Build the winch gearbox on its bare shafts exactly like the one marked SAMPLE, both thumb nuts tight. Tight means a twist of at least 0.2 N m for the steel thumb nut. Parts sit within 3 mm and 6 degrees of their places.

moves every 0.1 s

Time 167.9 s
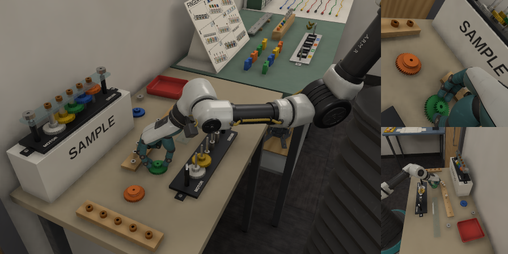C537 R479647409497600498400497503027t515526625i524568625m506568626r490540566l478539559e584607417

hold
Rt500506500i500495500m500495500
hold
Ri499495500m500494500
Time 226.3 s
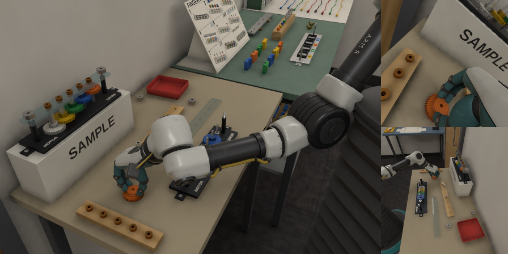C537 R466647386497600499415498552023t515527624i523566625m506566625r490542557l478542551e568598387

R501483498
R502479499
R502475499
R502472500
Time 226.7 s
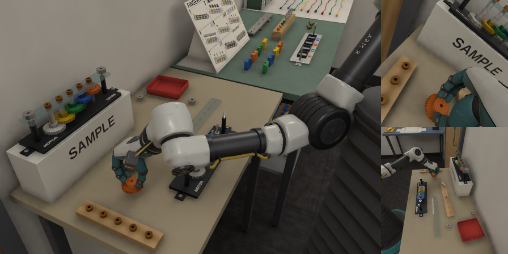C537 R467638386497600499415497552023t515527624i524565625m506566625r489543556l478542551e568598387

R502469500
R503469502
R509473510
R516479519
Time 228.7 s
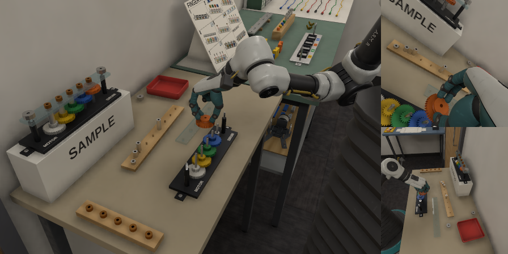C537 R513624430498600501414498551023t515527624i524565625m506566625r489543556l478542551e606605439

R520498513
R518499510
R513502507
R508505503
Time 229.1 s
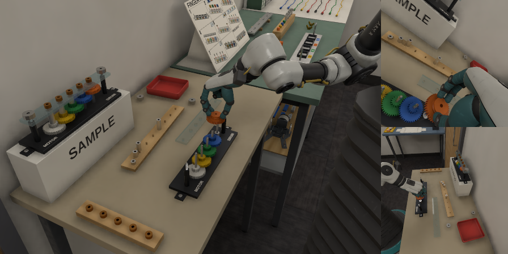C537 R520625435498600501414498551023t515527624i524565625m506566625r489543556l478542551e613597453

R503505501
R500504499
hold
hold
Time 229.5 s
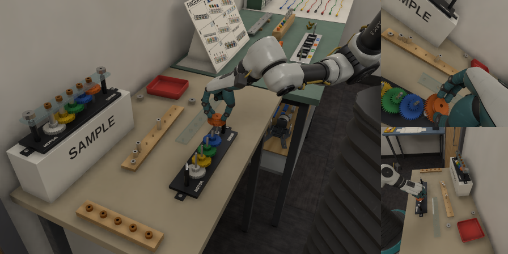C537 R520627435498600501414498551023t515527624i524565625m506566625r489543556l478542551e615596454

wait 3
R499499498
hold
R499500498
hold
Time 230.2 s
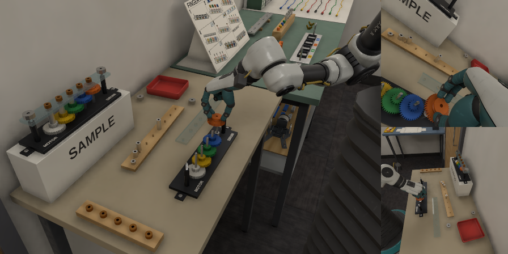C537 R520627435498600501414498551023t515527624i524565625m506566625r489543556l478542551e615597453

hold
hold
R501499497
hold
R501500496
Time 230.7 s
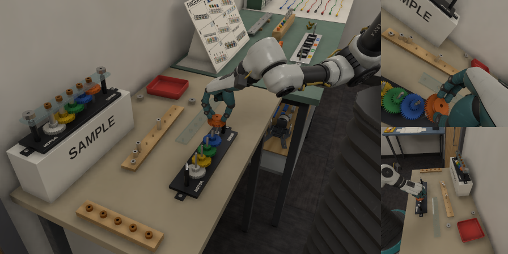C537 R520627434498600501414498551023t515527624i524565625m506566625r489543556l478542551e615597452

R501500497
hold
hold
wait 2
R500499498
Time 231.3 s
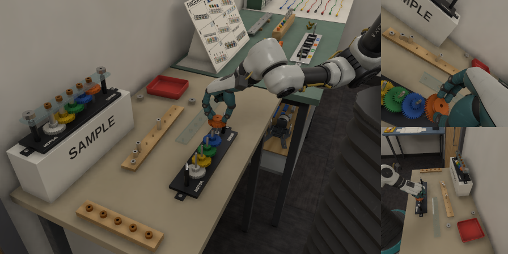C537 R521627434498600501414498551023t515527624i524565625m506566625r489543556l478542551e616598451

R500499498499500501500
hold
R501500499
R501502499
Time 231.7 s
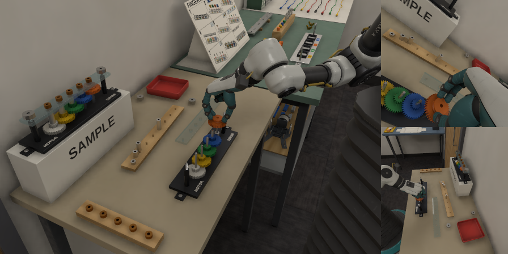C537 R521627434497600500414497551023t515527624i524565625m506566625r489543556l478542551e616597452

R500503499500501500500
R499503499
R499503498
R499504498500501500500
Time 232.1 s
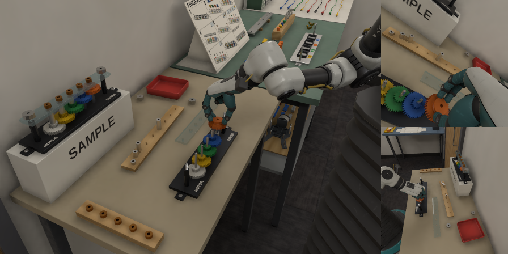C537 R521629434497600500415498552023t515527624i524565625m506566625r489543556l478542551e617598451

R500504498t501506499i499497500m500497499
R500503499r500500501l501500501
R500503499r500499502
R499503499500501500500
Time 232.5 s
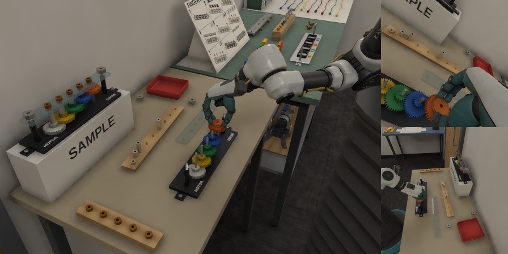C537 R521631434497600499415498553023t516527624i523566626m506566625r490543557l478542552e618599449

R499503498
R500502498500501500500
R500503498
R499503499500501500500
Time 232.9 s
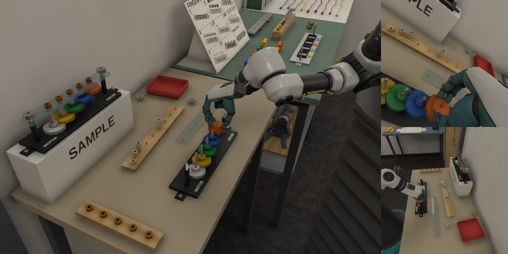C537 R521633434497600499416498554023t516527624i523565626m506566625r490542558l479542552e618600447

R499503499
R500503498500501500500
R500503498
R500502498501501500500
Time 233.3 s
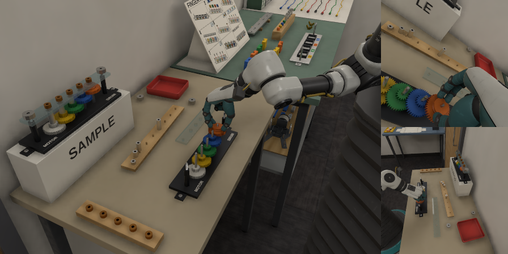C537 R521634434497600499417498555023t516527624i523565626m506566625r490542558l479542552e619601446

R500503498
R500503498500501500500
R500502498
R500501499
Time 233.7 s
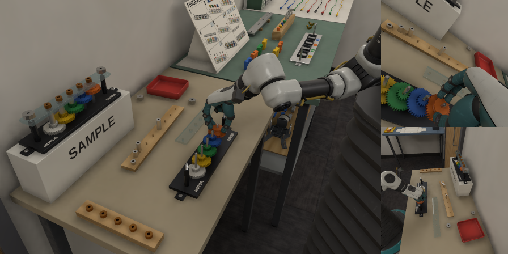C537 R521636434497600500417497556023t515527624i523565626m506566625r490542558l479542552e619602444

Rt501507499m500496499l500499501
Rt501508499i500496499
Rt501509498r500501499l500500499
R499499499m500495499r500501498
hold
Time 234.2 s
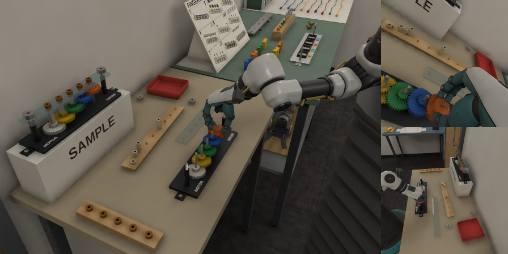C537 R521636434497600500417498556023t515528624i524565626m506566625r490543557l478541552e619601444

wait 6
Rt501508498m500496498
Rt501504499i499498499m500498499
Rt500499500i500501500m500501500
Rt500498500i500503500m500503500
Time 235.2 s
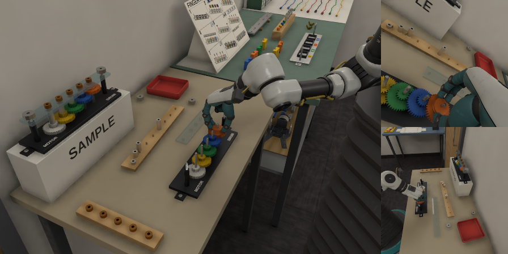C537 R521636434497600500417498556025t515526624i524566625m506566625r490543556l478541551e619601444

Rt500496500i500505500m500505500
Rt500495500i500506500m500506500r500499502l500499502
Rt500497500i500504500m500504500r501497503l501497503
Rr500498506l501498505
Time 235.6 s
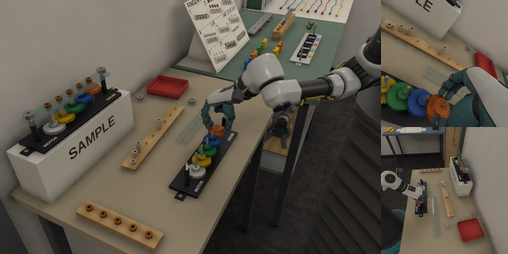C537 R521636434497600500417498556035t515522624i524571626m506572626r490541558l478540553e619602444

Rr500500504
Rm500499500r500500503
Rr500500502l500500502
Rr500500502
Rr500500502l500500502
Rr500500502l500500502
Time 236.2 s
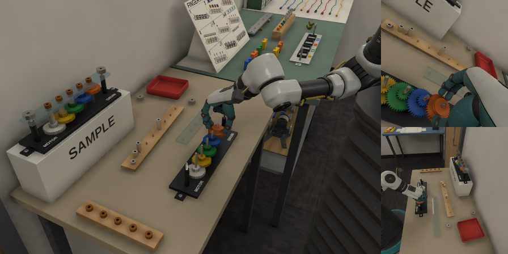C537 R521636434497600500417498556034t515522624i524572626m506571625r490541564l479539558e619602444

R500498499r500500502
R500496499
R501492499r500500501
R501486499
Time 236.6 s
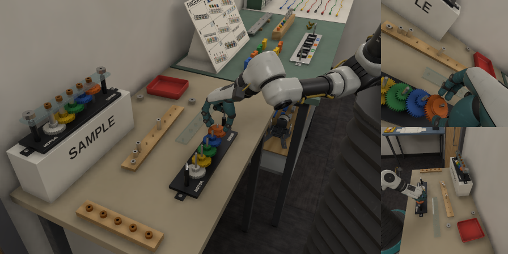C537 R521634434497600500417498556034t515522624i524572626m506571625r490541566l478539559e619601445

R499481499
R491480502
R482482506
R471489510500499500500
